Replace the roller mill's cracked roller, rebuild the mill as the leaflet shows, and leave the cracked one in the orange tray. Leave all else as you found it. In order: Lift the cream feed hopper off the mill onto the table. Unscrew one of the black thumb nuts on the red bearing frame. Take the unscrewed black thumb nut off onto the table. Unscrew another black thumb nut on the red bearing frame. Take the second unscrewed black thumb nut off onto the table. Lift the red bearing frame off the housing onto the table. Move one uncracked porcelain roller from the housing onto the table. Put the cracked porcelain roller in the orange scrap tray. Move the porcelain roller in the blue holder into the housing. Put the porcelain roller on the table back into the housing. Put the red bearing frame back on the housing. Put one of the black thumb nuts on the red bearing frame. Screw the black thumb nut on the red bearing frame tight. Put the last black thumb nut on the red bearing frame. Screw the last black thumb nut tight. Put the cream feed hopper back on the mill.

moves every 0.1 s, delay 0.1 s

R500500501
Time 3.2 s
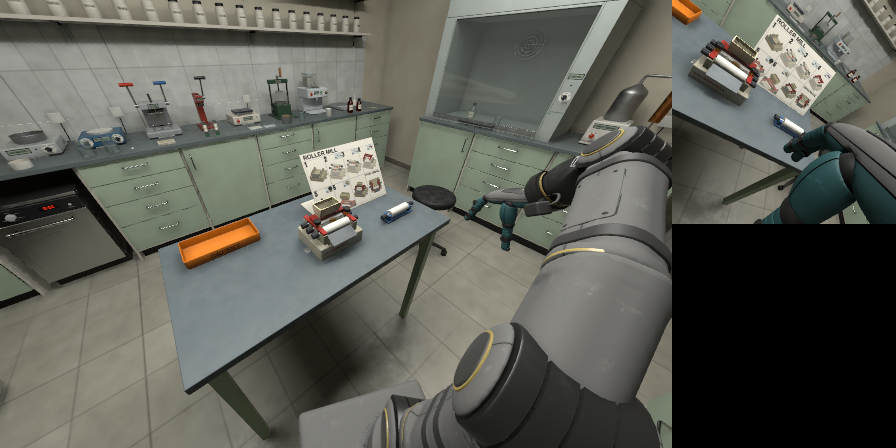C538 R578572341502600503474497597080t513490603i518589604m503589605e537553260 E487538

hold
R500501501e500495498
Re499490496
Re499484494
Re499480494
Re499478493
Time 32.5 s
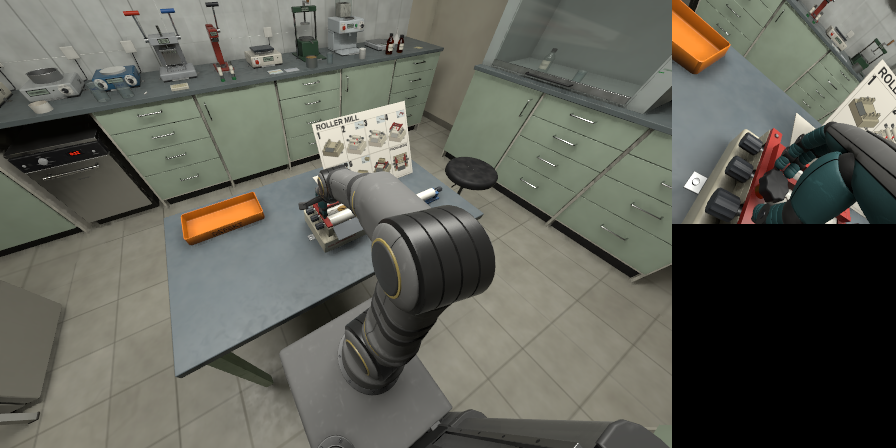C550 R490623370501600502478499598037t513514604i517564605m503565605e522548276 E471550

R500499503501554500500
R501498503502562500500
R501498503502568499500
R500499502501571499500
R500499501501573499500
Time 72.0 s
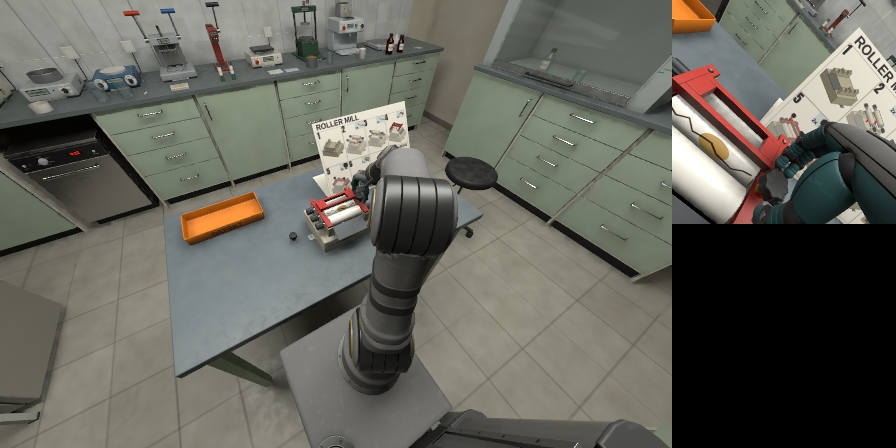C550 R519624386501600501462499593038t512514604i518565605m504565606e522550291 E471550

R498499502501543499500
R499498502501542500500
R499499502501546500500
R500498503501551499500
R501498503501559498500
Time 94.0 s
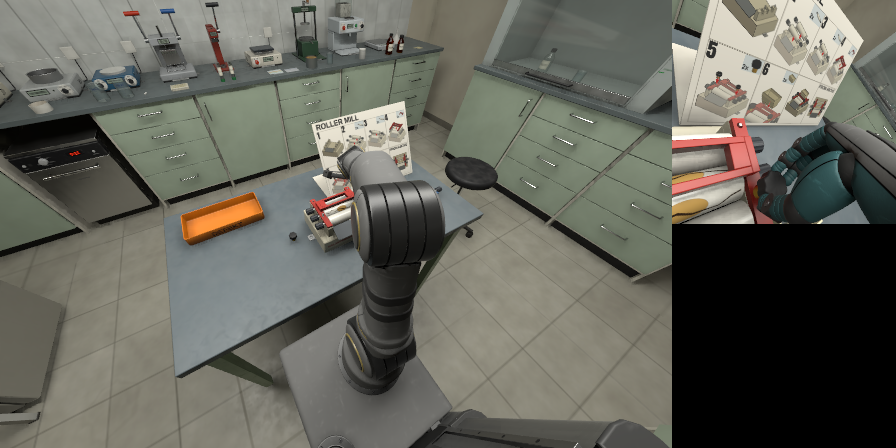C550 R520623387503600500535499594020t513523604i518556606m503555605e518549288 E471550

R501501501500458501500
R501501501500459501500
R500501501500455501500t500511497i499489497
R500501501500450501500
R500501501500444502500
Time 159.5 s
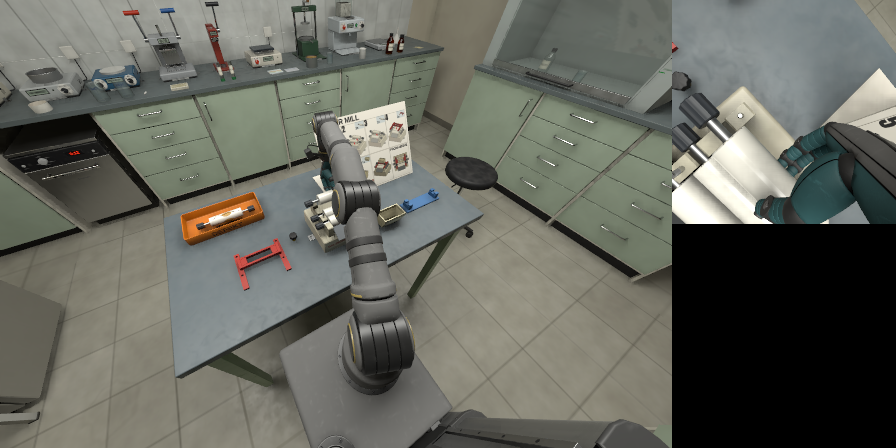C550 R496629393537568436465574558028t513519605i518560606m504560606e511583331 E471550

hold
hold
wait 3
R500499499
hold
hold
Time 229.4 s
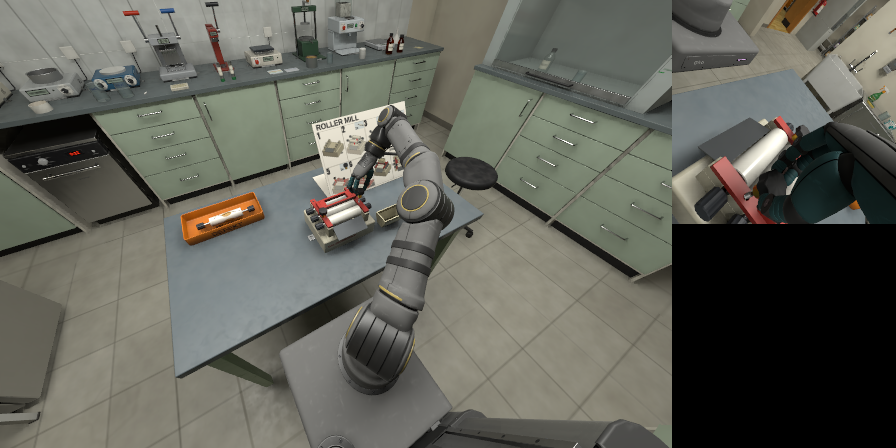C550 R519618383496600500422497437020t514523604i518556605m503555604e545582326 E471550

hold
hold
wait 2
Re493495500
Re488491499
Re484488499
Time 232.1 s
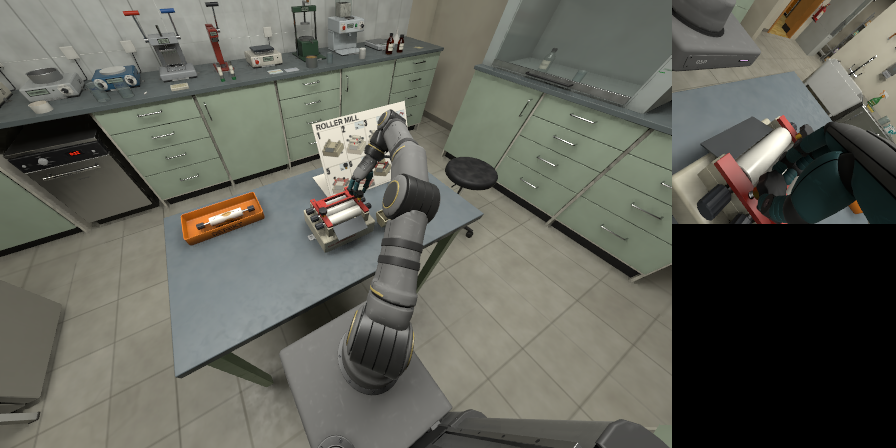C550 R519621383494600499423495436020t514523604i517556605m504555604e537578326 E471550

R500505501
R500506500
R500506500
Rt500511497
R500502501
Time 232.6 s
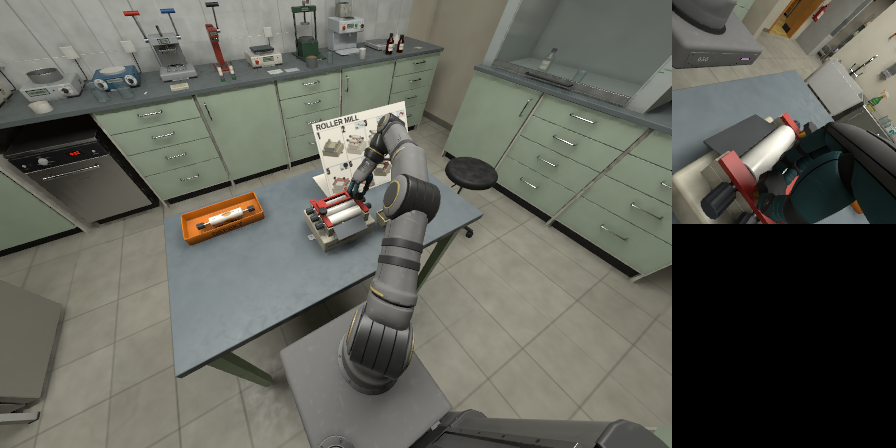C550 R519623383494600499423495436020t514523604i517557606m504555604e537578327 E471550

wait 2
R500501501499522500500
R500501501499543499500
R500501501499560499500
R500501501499566499500
R500501501499568499500
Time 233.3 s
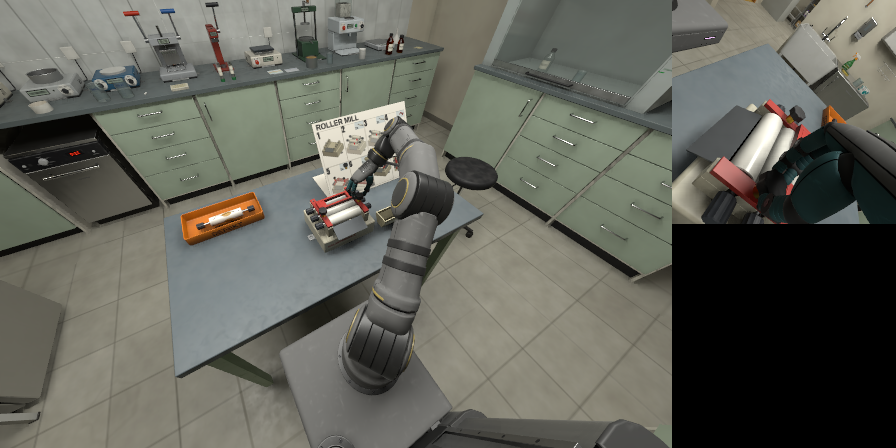C550 R518623384495600501406496467020t514523604i517557605m504555604e539570320 E471550

R500501501499568499500t499511497i500491497
R500501501499566499500
R500501501500563499500
R500501501500561499500
R501500501500558499500
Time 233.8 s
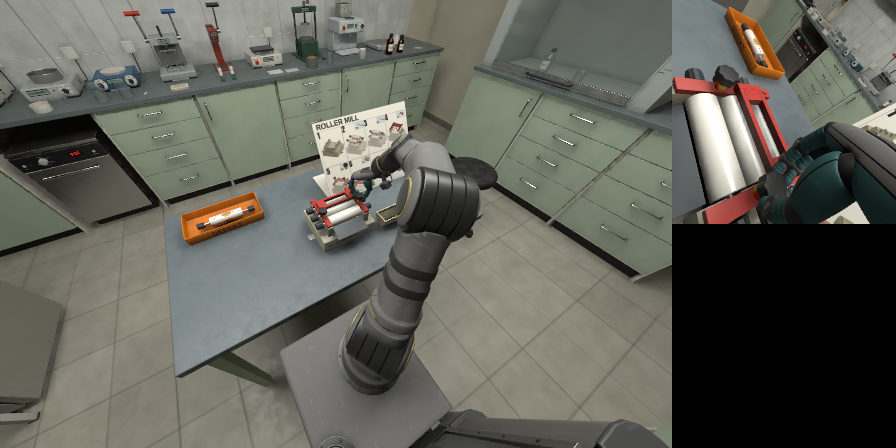C550 R518623386498600502418498557020t512522604i518555605m504555604e533554300 E471550

R501501500500555499500t502513497i499493498
R501501500500551499500
R500500500501548499500
R500500501501545500500
R500500501501544500500
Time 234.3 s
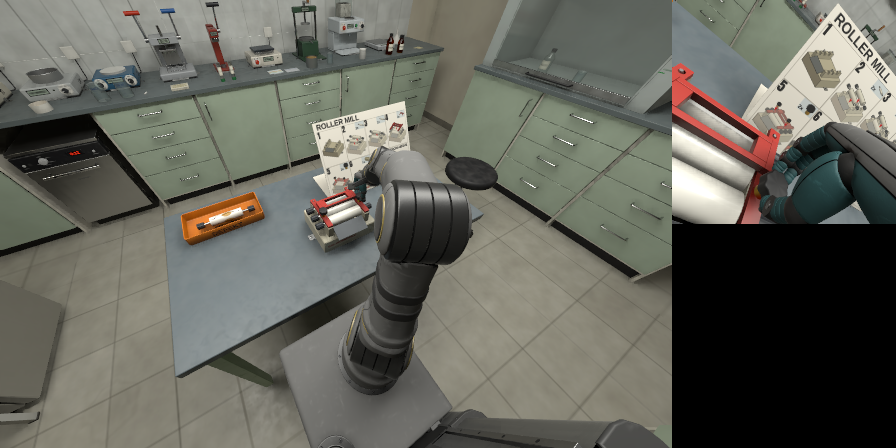C550 R520623387501600501482499598020t512523604i517556605m504556604e524549288 E471550

R500501501500546499500
R500500502500549498500t503511498i500491498
R500500502500555498500
R501500502501560498500
R501500502501565498500
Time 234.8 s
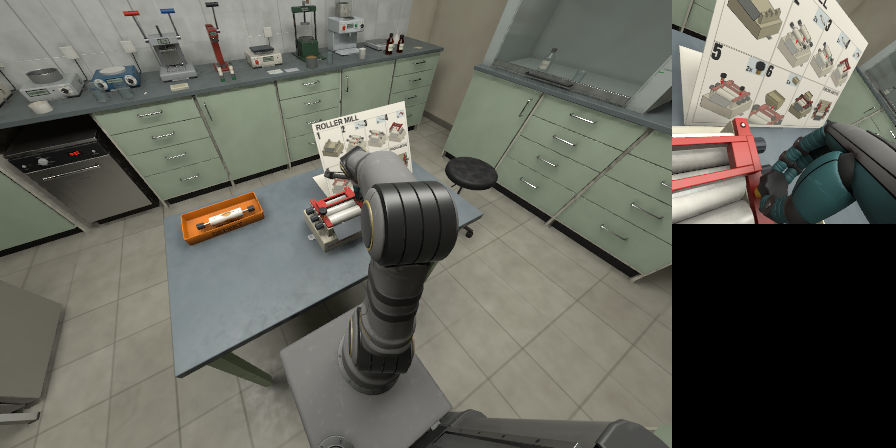C550 R521623387501600500546500589020t511523604i518556605m504556604e520549289 E471550

R501500502500567498500
R501500501500569498500t504512497m500496498
R501500501499569498500
R500500500499569498500
R500500500499568499500i499493498m500498499
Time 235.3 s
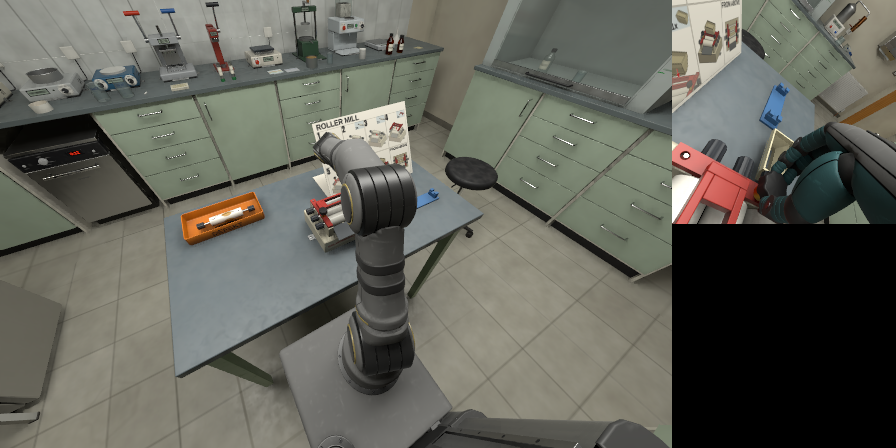C550 R523623386501600499599499515020t512522605i518555605m504555604e515556306 E471550

R500500500499558499500t502506499i500497499m500499500
R500500500499543499500t500499500i501500500m500499500
R500500500499513500500i500501500m500501500
R500500501499479500500t500498500i500501500m500502500
R500500501499452500500t501498500i499502500m500502500e506472469
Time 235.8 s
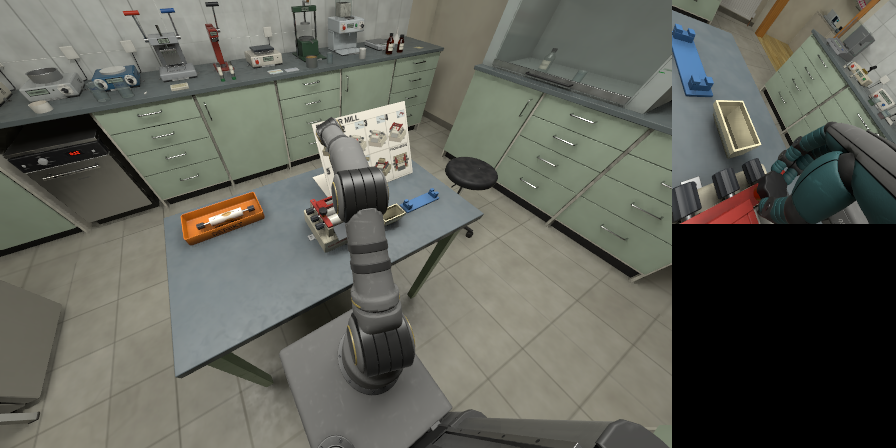C550 R523623384501600498584498446023t511521605i518557605m504556604e511568320 E471550

R500500500499438500500t500496500i500503500m500503500
R500499500500433499500t501493500i500506500m500507500
R500499499500432500500t501495500i500506500m500506501
R499499499500432500500
R499500499500432500500
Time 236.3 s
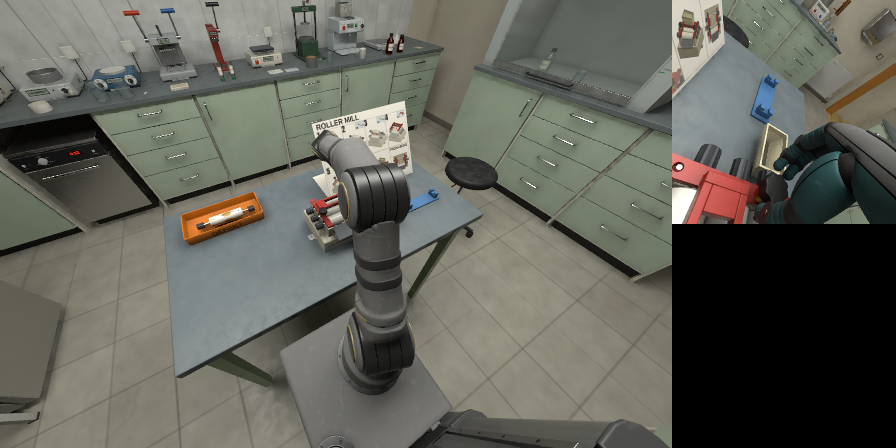C550 R523623386503600498597498523035t512515605i518563605m504563604e515556305 E471550

R499500500500434500500
R499500500500436500500m500501500
R500499500501441501500
R501499501501448501500
R502498502502454501500
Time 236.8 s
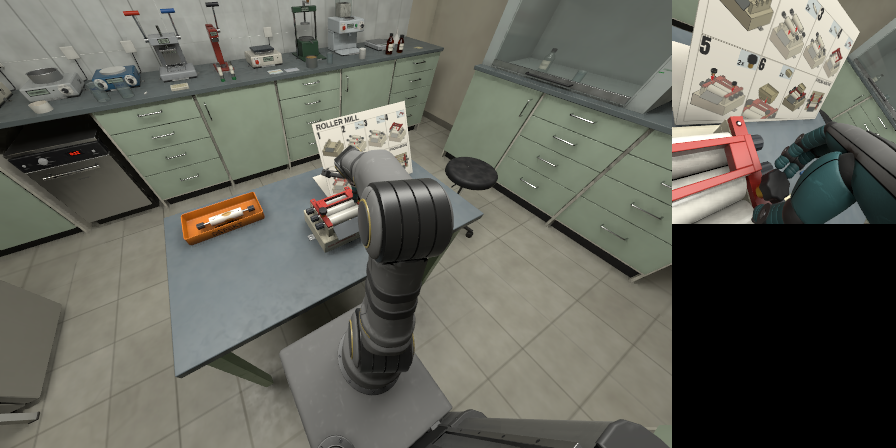C550 R521623387503600499540499592038t512514605i518564605m504564605e520549289 E471550

R502499503501457500500
R502499503501457500500
R501499502501455500500
R500499502501450501500
R499498502501446501500
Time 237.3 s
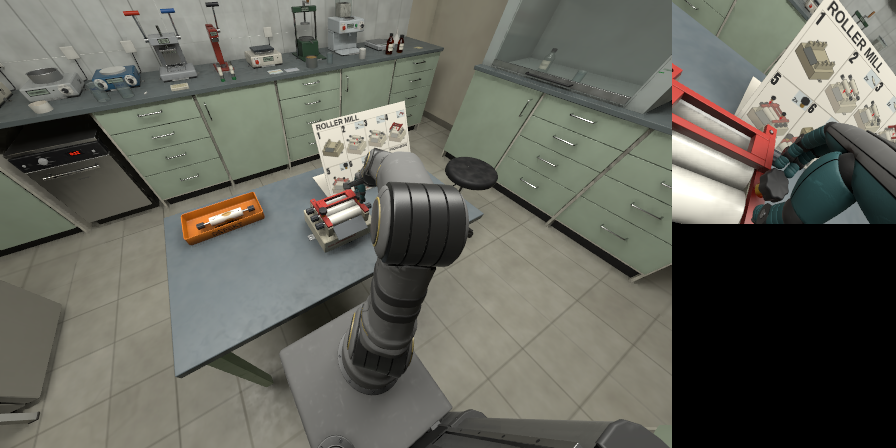C550 R520623387503600501478499597038t512514605i518564605m504565605e523549288 E471550

R499498502501442502500
R499499502501440502500e528517537
R500499501500438501500
R501500501500436501500
R501500500500434501500
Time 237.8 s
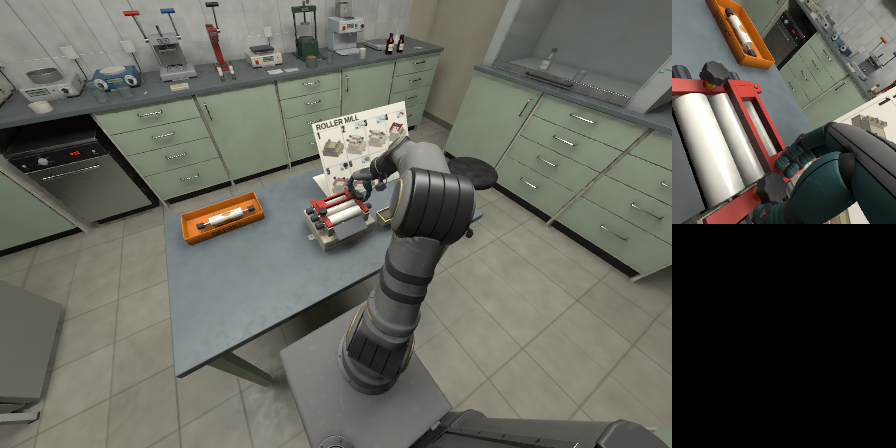C550 R518623386500600503414498552038t512514605i518564605m504565605e532554301 E471550

R501501500500433501500
R500501500500432500500
R501501500499437500500t500504500i500496500m500496500
R500501500499451499500t500510500i500491500m500491500
R500501500499468499500t500503500i500499500m500499500
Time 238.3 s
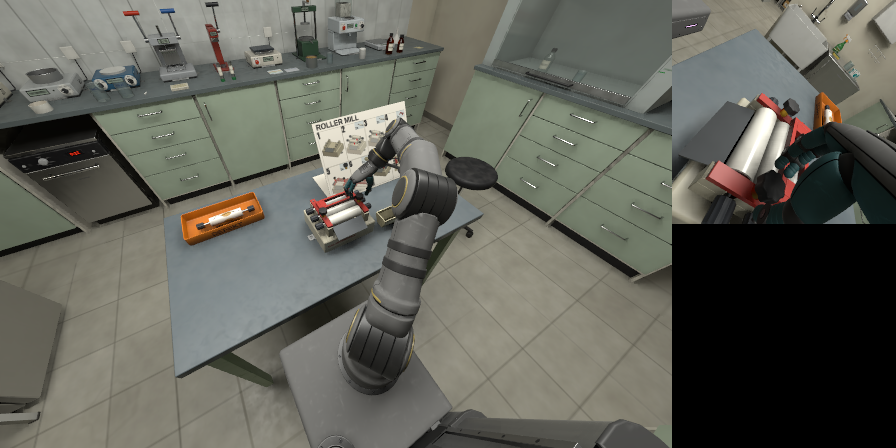C550 R518623384496600502408497461037t513514605i518564605m504564605e538570320 E471550

R500500500500483499500t501507499i500496500m500498500
R500500500t500502500i500497500m500497500
Rt500504500i500495500
Rt500498500i500499500m500495500
Rt500502499i500497499m500500499
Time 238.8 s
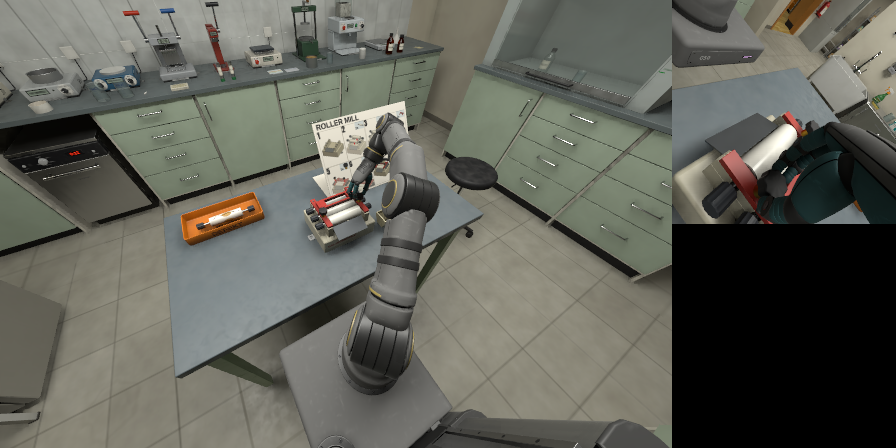C550 R519623383497600500423498436023t513521605i518558606m504557605e536576326 E471550

R500500500500501500500t501508498i500494498m500499499
R500500500500516500500t501511498i499492498m500498499
R500499500500536500500t501509498
R500499500500554500500t501509498
R500499500500564500500
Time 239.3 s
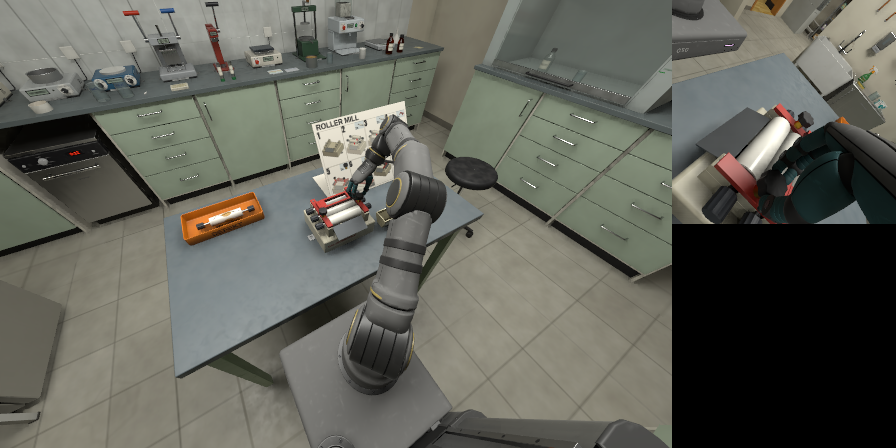C550 R518623383497600501411498455021t512523604i518557605m504556605e537573323 E471550

R500500500500567501500
R500500500500568501500
R500500500500566501500t502511497i500493498
R500500500500564500500t502513497i500492498m500498499
R500500500500561500500t502514496
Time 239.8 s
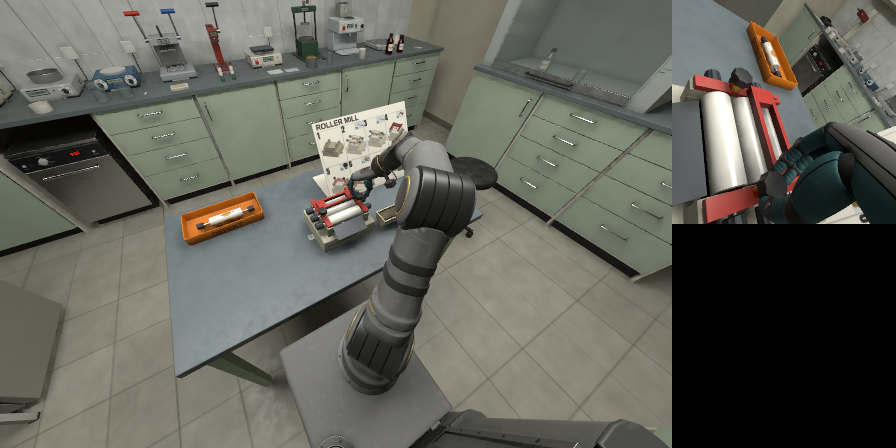C550 R518623386499600503411498545021t512522604i518556605m504555605e534557304 E471550

R500500500500559500500
R500500500500555499500
R500500500500552499500t503512497
R499500501501548499500
R499500501501546500500
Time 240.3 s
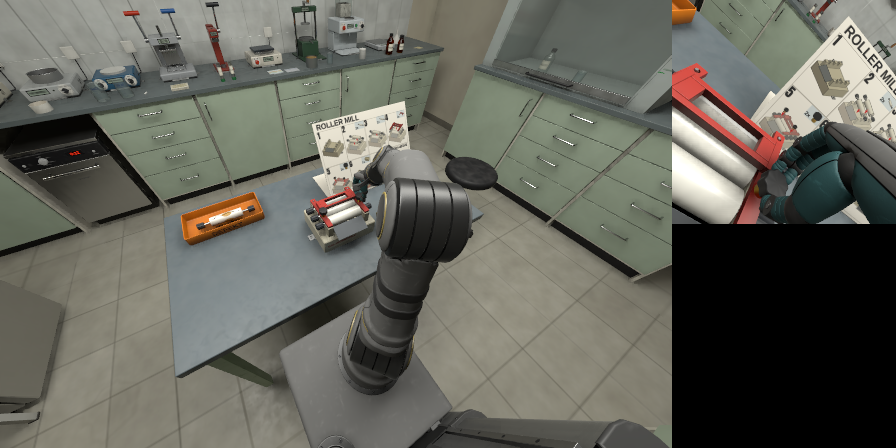C550 R520623387501600501471499596020t512523604i518557605m504556605e525550290 E471550

R498500501501543500500
R498500501500544499500
R499500501500548499500
R499500502500553498500
R500500502501559498500t505511497i499490497m500496499
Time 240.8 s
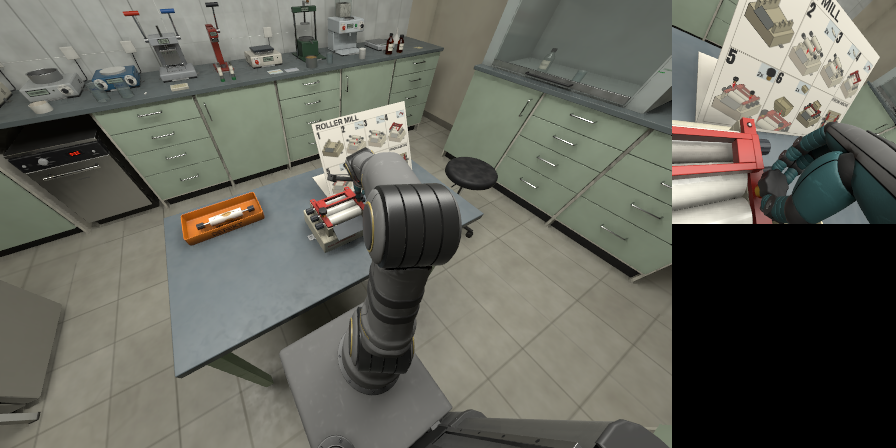C550 R521623387501600500535500594020t511524604i518557605m504557605e520549287 E471550

R500500502501563497500
R500500502500566497500
R500500502500568498500
R500500502499568498500
R500500502499568498500e488534554
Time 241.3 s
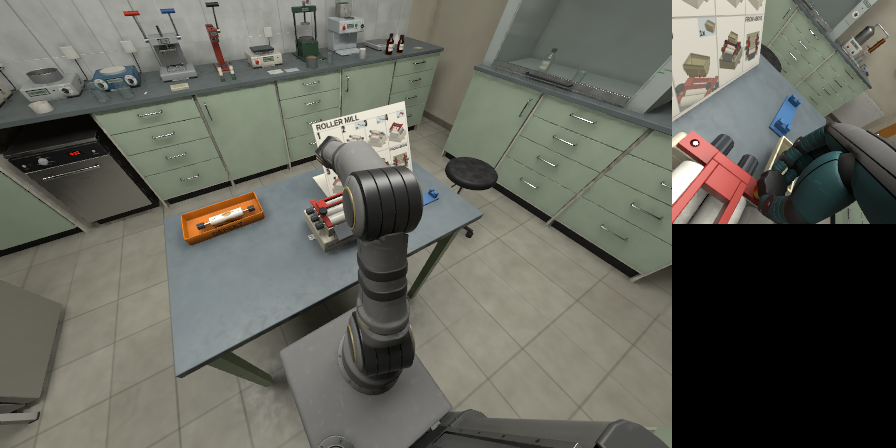C550 R523623386501600499595499530020t512523604i518557605m504555604e516553301 E471550

R500500501499568498500
R500500501499563499500t502508499i500495499m500499500
R500500501499548499500t501501500i500499500
R501500501499523499500t500499500i500501500m500501500
R501500501499488499500t501498500i500501500m500502500
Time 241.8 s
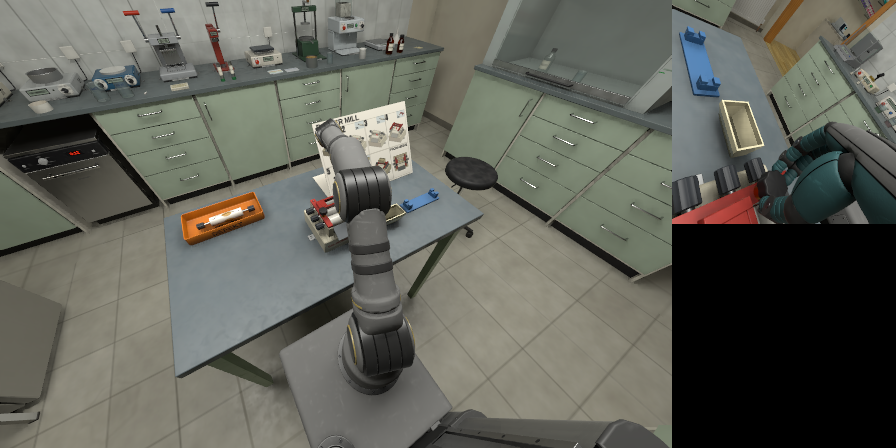C550 R523623384501600498586498449022t511522604i518557605m503556605e512567319 E471550

R500499501499459500500t501498500i500502500m500502500
R500499500499441500500t501498500i500503500m500503500
R499499500499434500500t500494500i500506500m500506500
R500499500500432499500m500506500
R499499500500432500500t500496500m500505500
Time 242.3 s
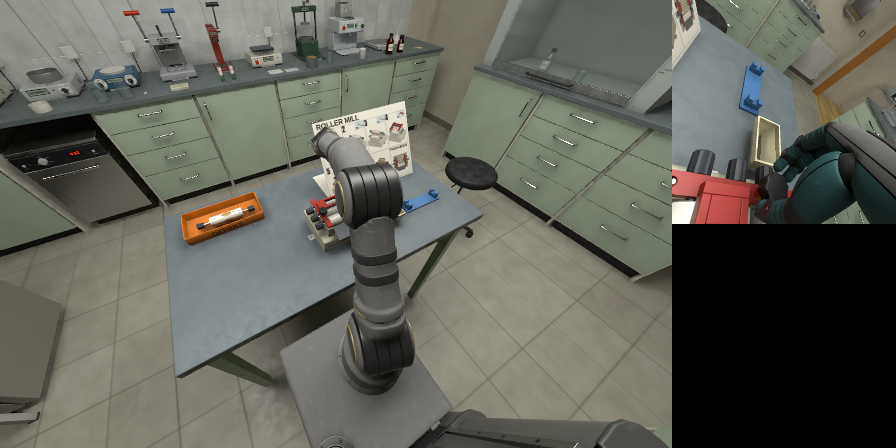C550 R523623386502600498600498507032t512517604i518562605m503561605e513559310 E471550

R499499500500432500500
R499500499500433500500i500501500
R499500500501435500500
R500500500501439501500
R501499500501446501500
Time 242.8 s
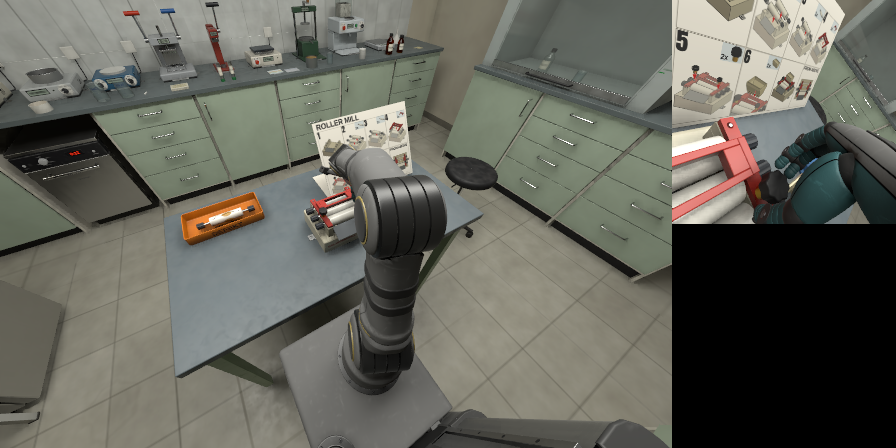C550 R521624387503600500552499585037t512514604i518564605m503564605e519550292 E471550

R502498501501452500500
R502498502501456500500
R501499502501457500500
R501499502501456501500
R500499502501452501500
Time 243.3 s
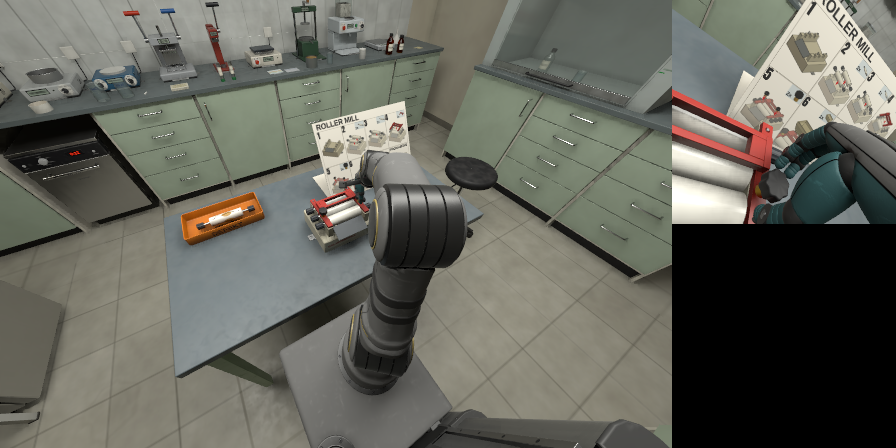C550 R520623387503600501487499599037t512514604i518564605m503564605e522549287 E471550

R500499503501447501500
R500499503501443501500e525511530
R500499502501441502500
R500499501500439502500
R500499500500437501500
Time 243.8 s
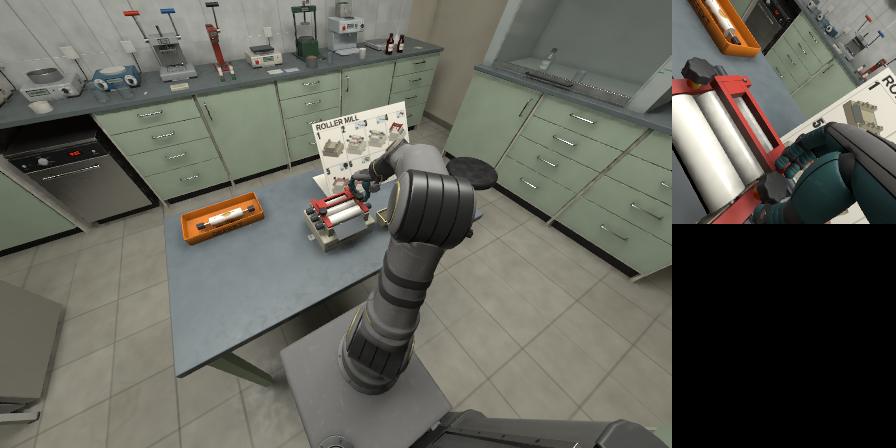C550 R518623386500600503423498563037t512514604i518564605m503564605e529552296 E471550

R500500500500434501500
R501501500500433500500
R501501500499432500500
R501501500499434500500t501502500i500498500m500498500
R501501500499447500500t500508500i500493500m500493500
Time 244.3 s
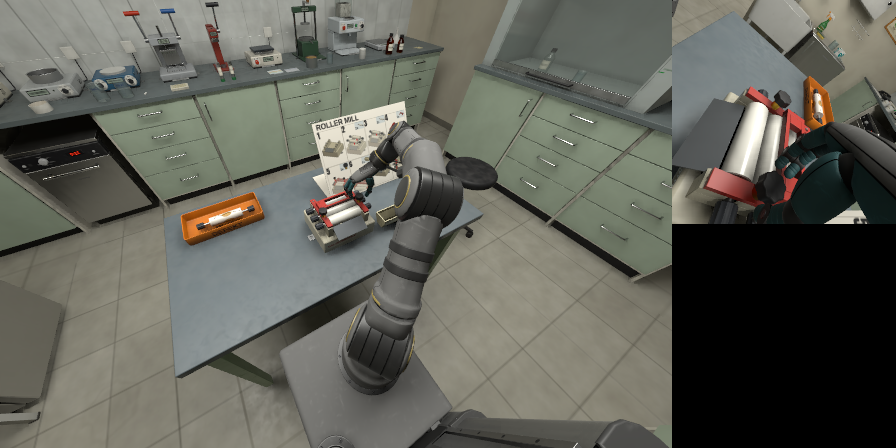C550 R518623384497600502403498475037t512514604i518564605m503564605e538565315 E471550

R500501500499463500500t500506500
R500500500500479500500t500505499i500498500m500499500
Rt501500500i500499500m500499500
Rt500503500i500495500m500496500
Ri500495500m500496500
